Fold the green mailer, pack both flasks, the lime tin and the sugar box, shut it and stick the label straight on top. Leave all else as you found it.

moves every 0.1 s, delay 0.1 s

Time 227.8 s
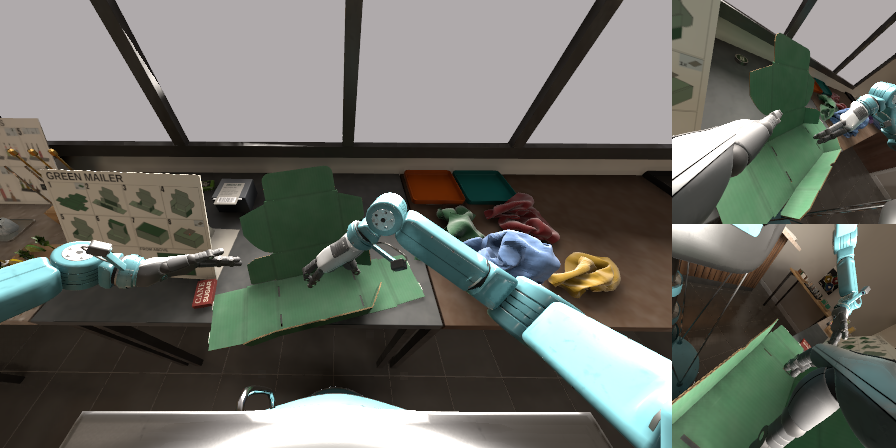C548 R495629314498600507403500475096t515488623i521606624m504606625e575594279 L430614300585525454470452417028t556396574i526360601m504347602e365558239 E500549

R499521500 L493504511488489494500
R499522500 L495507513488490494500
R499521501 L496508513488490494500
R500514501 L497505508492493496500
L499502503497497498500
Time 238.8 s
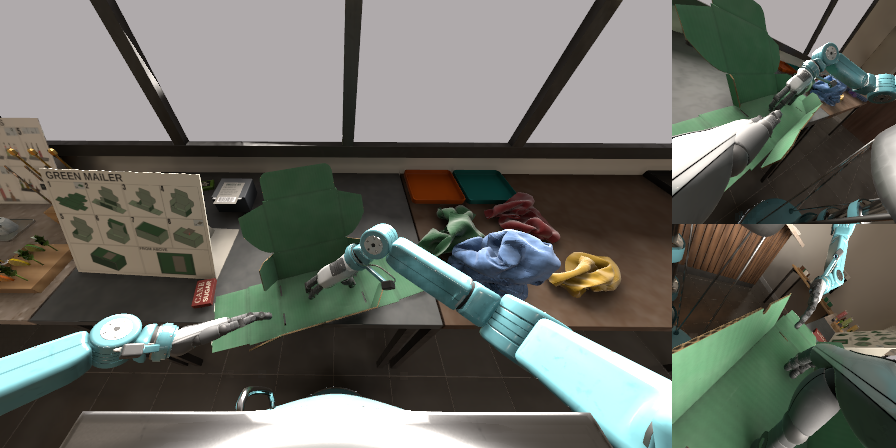C548 R494648315495600509403498475096t514490622i521606624m504602626e572599275 L449636271574542447455472415030t556396574i527357597m504347602e367569228 E500549

Rm501507500 L512495509492502497500
Rm501508500 L513495510493503497500
Rt507501500 L513495510494504498500
Rm500509500 L512496510494504498500
Rt507501500 L507497507
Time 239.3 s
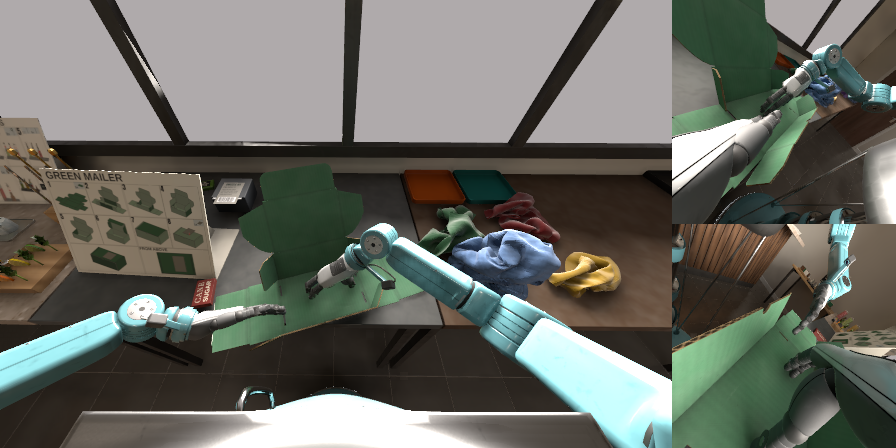C548 R494648315495600509403498475096t515491623i521606624m505603626e572599275 L456632276572530438448463423030t556396574i527357597m504347602e371578235 E500549

Rt507501500m500510499 L503499503499501500500
L500500501
Rt508500500m500510499
hold
hold
